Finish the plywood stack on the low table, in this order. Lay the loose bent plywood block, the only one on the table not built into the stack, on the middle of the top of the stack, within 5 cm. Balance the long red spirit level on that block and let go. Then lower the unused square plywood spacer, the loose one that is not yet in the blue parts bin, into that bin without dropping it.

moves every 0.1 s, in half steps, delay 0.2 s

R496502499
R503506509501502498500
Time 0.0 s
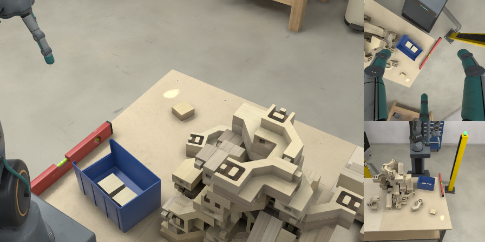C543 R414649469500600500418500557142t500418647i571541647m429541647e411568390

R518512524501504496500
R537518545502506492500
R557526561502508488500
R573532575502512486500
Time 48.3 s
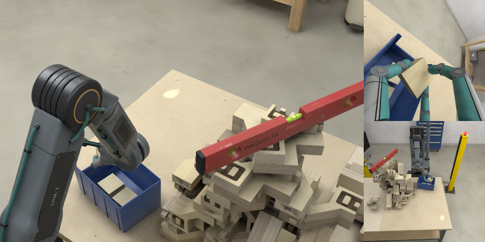C543 R445761494462564567563464569049t500460647i515508641m465522647e443649423

R496596499
R496580499
R496564499
R496548499500500500500
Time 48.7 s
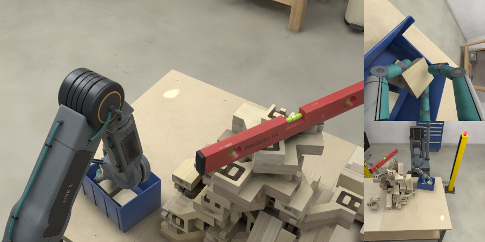C543 R445775494463563568563462568049t500460647i515508641m465522647e449658432

R498538501
R498524501
hold
R496504499
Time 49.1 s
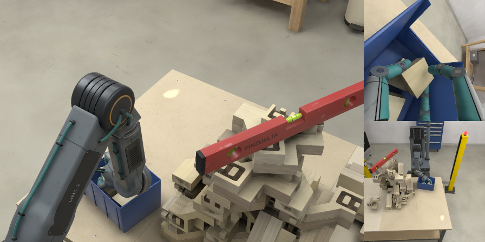C543 R445783494463563568563462568049t500460647i515508641m465522647e453665438

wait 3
Rt500509498m509491497
Rt500499500m501500500
Rt500498500i502501500m498501500
Rt500496500i504502500m496501500
Rt500491500i515509503m492502500
Rt500491500i520512505m491502500
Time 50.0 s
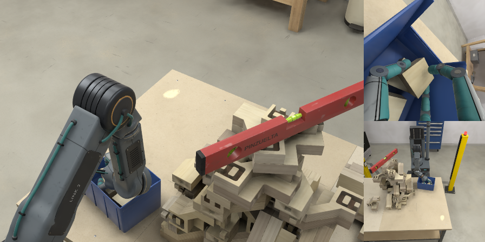C543 R445784494463563568563463568053t500459647i516509641m464525647e454666439

Rt500496500i519511505m496500500
Rt500502500m501498500
R498490501t500503500i507504501
R498470501
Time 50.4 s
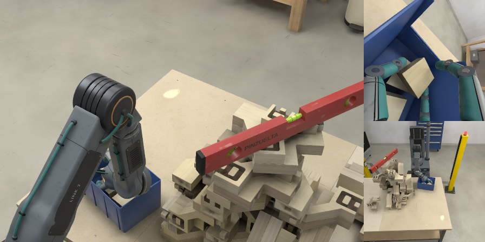C543 R445784494463563568563463568076t500451647i533519645m457526647e454666439

R496440499m501499499
R496414499
R497392497t500498500i503502500m498501500
R500376494m498501500
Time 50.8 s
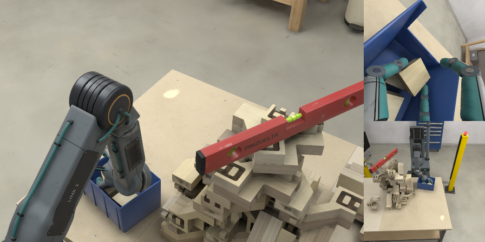C543 R445778494463563568563463568077t500453647i539523646m460524647e450659433

R505368485t500489500i511506500m490506500
R508368473t500489500
R513380464t500490500i509505500m491505500
R516398463t500489500i510506500m490506500
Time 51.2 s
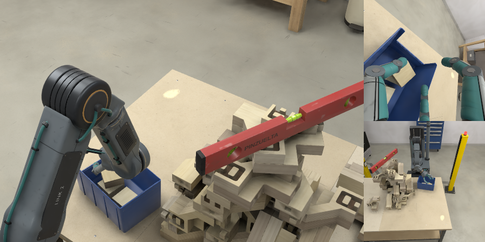C543 R445760494463563568563462568084t500450647i543525647m457525647e443649422

R514420467t500491500i509505500m491505500
R510442474t500490500i509505500m491505500
R505464483i505503500
R501482490
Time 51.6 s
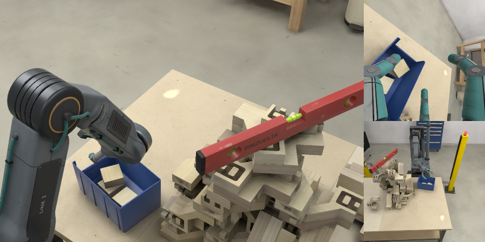C543 R448742488463563569563462568113t500435647i556532647m445532647e434639406

hold
hold
hold
hold
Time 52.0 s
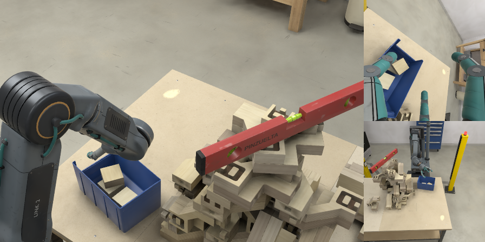C543 R449737485463563568563463568124t500430647i561535647m440535647e432638402

hold
hold
hold
hold
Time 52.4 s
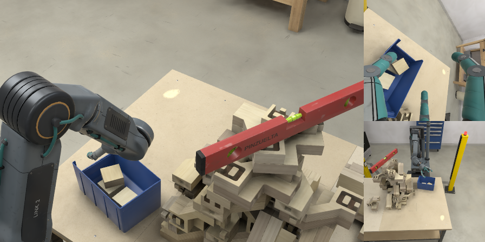C543 R449737485463563568563463568124t500429647i561535647m440535647e432638402

hold
hold
hold
hold
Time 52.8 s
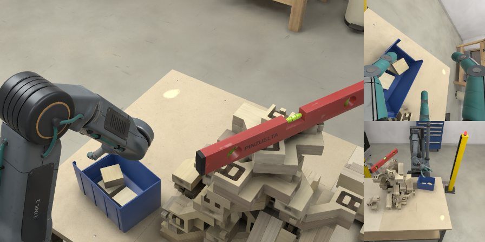C543 R449737485463563568563463568124t500429647i561535647m440535647e432638402

done
